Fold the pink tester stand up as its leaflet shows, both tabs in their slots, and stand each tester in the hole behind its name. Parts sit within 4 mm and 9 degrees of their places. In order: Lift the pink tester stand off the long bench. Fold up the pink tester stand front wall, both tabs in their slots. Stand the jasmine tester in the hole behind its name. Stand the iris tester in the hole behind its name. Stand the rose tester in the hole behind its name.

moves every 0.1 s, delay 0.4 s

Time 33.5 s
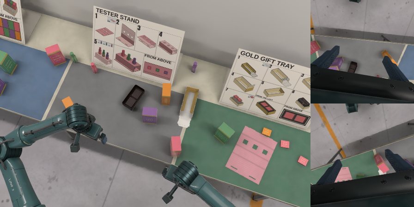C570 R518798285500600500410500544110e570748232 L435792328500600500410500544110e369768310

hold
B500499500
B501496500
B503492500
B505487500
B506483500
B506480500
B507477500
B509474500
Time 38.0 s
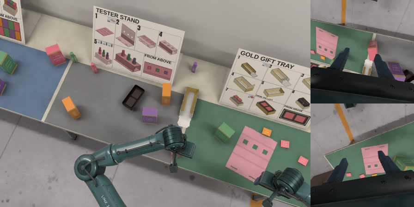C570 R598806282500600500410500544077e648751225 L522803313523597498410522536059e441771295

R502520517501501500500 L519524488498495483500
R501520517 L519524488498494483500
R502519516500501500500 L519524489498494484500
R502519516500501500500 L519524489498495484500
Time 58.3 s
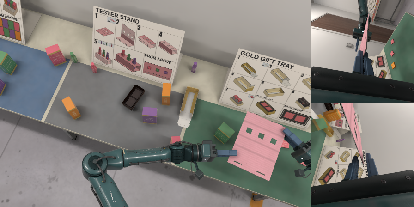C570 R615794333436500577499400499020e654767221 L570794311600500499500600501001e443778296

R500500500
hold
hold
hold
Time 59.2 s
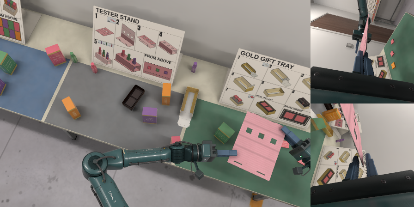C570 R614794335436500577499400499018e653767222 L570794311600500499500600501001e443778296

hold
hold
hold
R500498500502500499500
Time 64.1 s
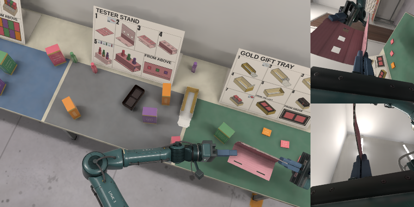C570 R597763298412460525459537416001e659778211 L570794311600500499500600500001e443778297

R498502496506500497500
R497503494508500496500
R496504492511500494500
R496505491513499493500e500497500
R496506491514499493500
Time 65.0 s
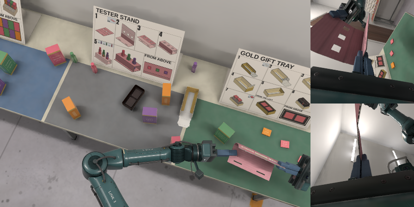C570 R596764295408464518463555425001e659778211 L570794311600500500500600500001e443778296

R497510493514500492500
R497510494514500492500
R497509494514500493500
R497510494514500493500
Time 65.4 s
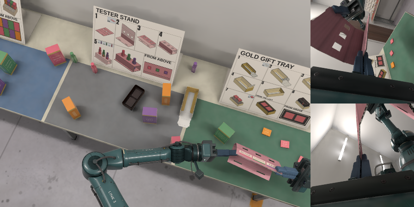C570 R594767291405470511470573439001e659779211 L570794311600501500499600500001e443778296

R498510494514499493500e500497500
R498510495514499493500
R498511495514499493500
R498511496514500493500
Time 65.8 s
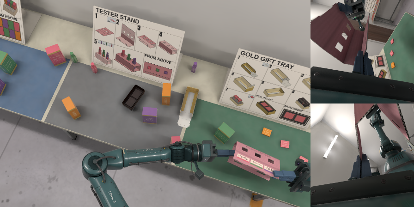C570 R592771288402479506478588457001e659780211 L570794311600500500500600500001e443778296

R498511497515500493500
R499511498514499493500
R500511498514499493500
R500512499514499493500
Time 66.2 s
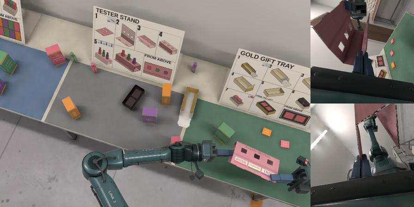C570 R591776286401488503488597477001e659779211 L570794311600500500500600500001e443778296

R500511500513500494500
R500509500511500495500
R500508500509499495500
R501506500507499496500
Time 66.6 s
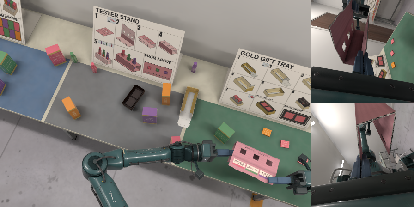C570 R591781285400498501498600499001e659780210 L570794311600500500500600500001e443778296

R501503500505499498500
hold
hold
R500501499502500499500
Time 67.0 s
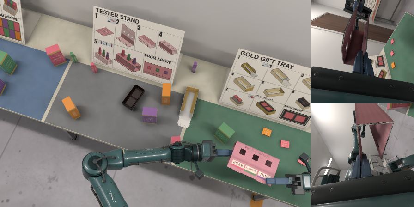C570 R591785285400507502507598516001e659780210 L570794311600500500500600500001e443778296

R500501499503500498500
R501501500505499498500e500495500
R501501501507499497500
R501502501510500495500
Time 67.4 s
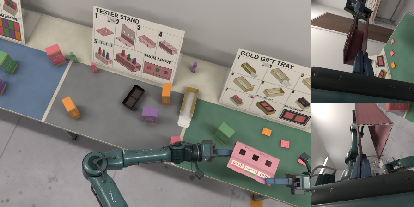C570 R591786285400508502508598520001e659780210 L570794311600500500500600500001e443778296

R501502501512500494500
R502501501512499494500
R502501501512499494500
R502501501513500494500
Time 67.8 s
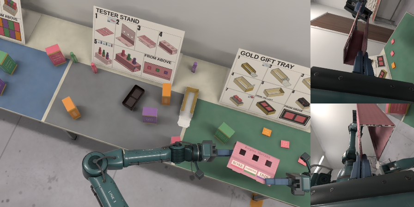C570 R591786285401512502512595527001e659779210 L570794311600500500500600500001e443778296

R502501501514500494500
R502501502513499494500
R502501502513499494500
R501501502513500494500
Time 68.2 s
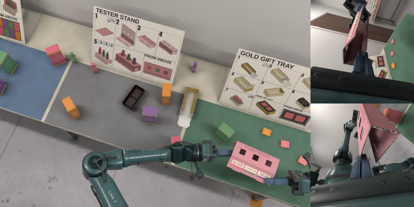C570 R591787286402520505520588544001e660778209 L570794311600500500500600500001e443778296

R502501502513500494500
R502500503513500494500
R502500503513500494500
R502501502513499494500
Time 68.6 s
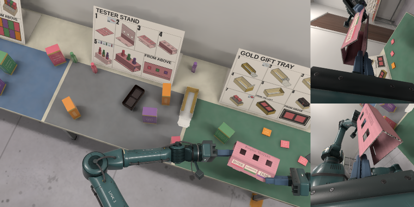C570 R592788287404527510528575560001e660778208 L570794311600500500500600500001e443778296

R502502502513499494500
R502502502512500494500
R503501502513500494500e502496495
R503501502513500494500
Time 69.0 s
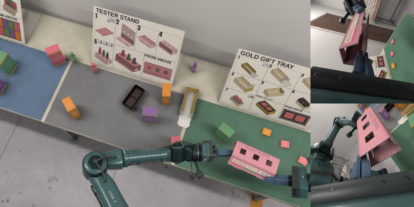C570 R592788288407533516534559573001e661777206 L570794311600500499500600500001e443778297

R502501502513500494500
R502501503513500494500
R503501503512500494500
R503501503512499494500
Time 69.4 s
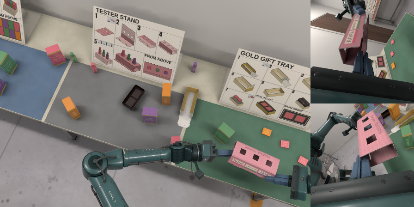C570 R593789289410538523539540583001e661777204 L570794311600500499500600500001e443778297

R502501502512499494500
R501500502510500495500
R501500502508500496500
R501500501506500498500
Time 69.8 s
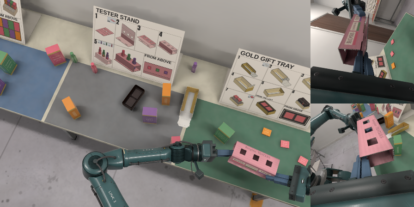C570 R593789290414541531541520589001e662777202 L570794311600500499500600500001e443778297

R502500500504500498500
R501500500502500499500
hold
hold
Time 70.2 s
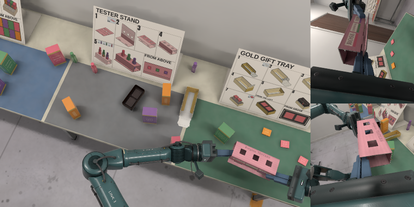C570 R594789292417542537542503591001e662777200 L570794311600500499500600500001e443778296

hold
R501501499
R500502499
R500503500
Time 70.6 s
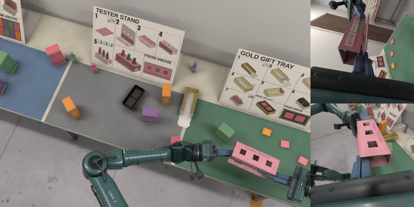C570 R594789292418542539542499591001e663777199 L570794311600500499500600500001e443778297

R501503500
R501503500
R501502500
R501502500
hold
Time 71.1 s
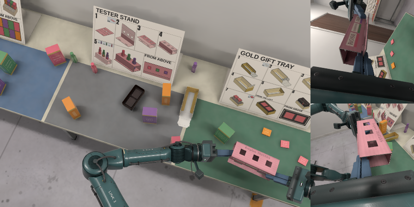C570 R594790292418542539542499591001e663778199 L570794311600500499500600500001e443778297

hold
hold
R501501500
R501502500
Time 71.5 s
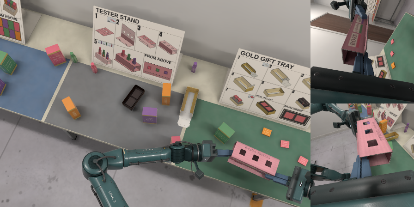C570 R594791292418541539542499591001e663778199 L570794311600500499500600500001e443778297

R501502500
R501502500
R501503499
hold
hold
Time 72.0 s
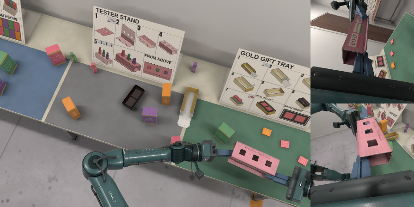C570 R594791292418541539542499591001e663778199 L570794311600500499500600500001e443778297

hold
R501501500
R501500499
R501498499
R501498500
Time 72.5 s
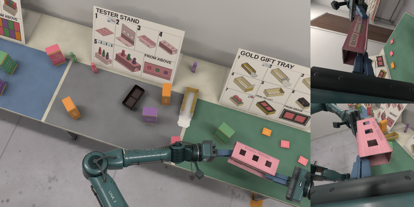C570 R594792292417541539542498591001e663779199 L570794311600500499500600500001e443778297

R501498500
R501498499
R501498499
hold
hold
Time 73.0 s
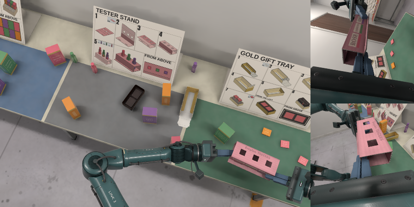C570 R594791292418541539542499591001e663778199 L570794311600500499500600500001e443778297

R501500500
R500501499 L499501500500500500514
L499501500500500500512
hold
hold
